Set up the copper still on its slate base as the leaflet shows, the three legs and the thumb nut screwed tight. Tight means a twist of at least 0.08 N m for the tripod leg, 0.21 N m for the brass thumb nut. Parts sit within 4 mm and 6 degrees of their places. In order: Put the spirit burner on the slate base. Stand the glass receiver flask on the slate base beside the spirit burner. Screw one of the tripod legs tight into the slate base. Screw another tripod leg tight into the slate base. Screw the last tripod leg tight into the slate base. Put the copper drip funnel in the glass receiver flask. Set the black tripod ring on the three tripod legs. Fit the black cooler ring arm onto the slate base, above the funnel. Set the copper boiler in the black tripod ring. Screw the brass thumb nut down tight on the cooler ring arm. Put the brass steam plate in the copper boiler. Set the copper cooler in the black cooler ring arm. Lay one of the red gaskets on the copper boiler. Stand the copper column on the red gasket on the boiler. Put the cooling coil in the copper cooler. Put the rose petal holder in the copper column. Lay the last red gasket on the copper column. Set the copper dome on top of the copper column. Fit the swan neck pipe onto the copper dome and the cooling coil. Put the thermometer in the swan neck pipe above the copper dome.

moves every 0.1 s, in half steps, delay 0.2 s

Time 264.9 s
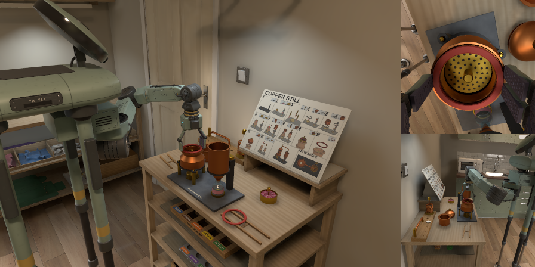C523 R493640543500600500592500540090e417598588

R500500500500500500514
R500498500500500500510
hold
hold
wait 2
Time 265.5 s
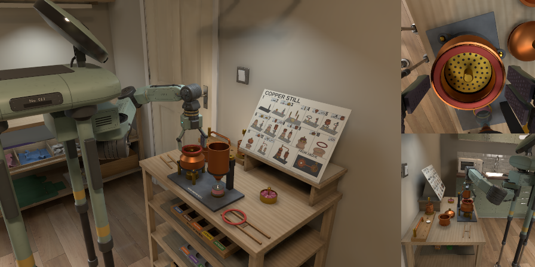C523 R493640543500600500592500540100e417598588

R501488502e493476494
R502476506500500500520e487456488
R506468517e487460488
R512470532498496501500
R519484551495486498500
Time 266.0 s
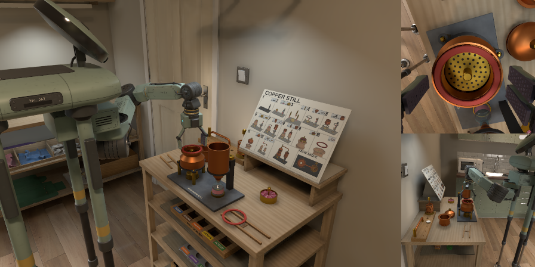C523 R493637544500600500592500540103e415591586

R522500564494476496500
R528516581492470495500e481520505
R535526594492470495500e488524507
R534530598493472494500e494528507
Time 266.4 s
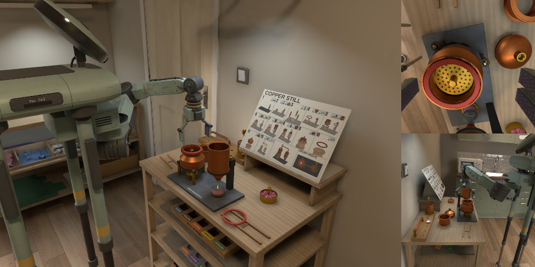C523 R498635558503600496585500553120e412594587

R537530601495470493500e498530507
R537530599495470491500e500528506
R535534594495470491500
R528540575495474493500
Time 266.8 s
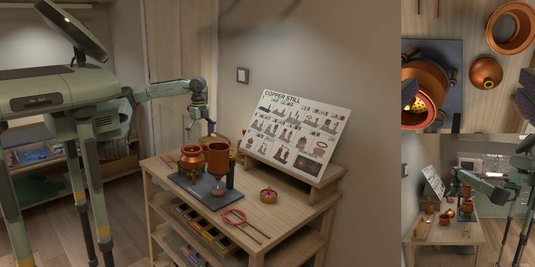C523 R505641576507599491573501568120e412600588

R521548556498478494500
R516558539499488496500e500532504
R510570528e500532504
R506560515
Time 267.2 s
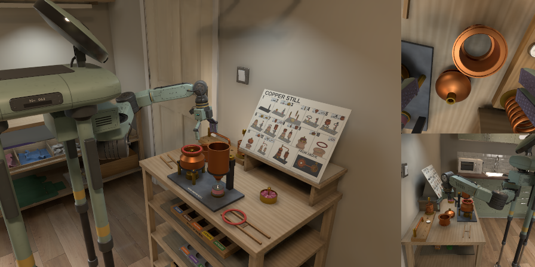C523 R510651592513598489560501580120e414607590

R503538503
R500518500
hold
hold
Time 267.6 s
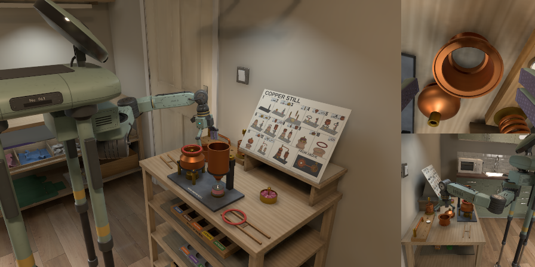C523 R511660594513598489560501580120e414611590

hold
R500510500
R500522500
R500530500
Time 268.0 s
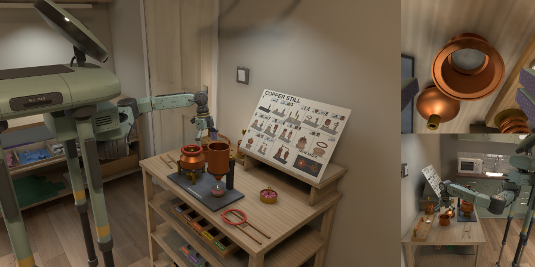C523 R511661594514598489560500580120e413612590

R500530500
R500522500
R500512500
hold
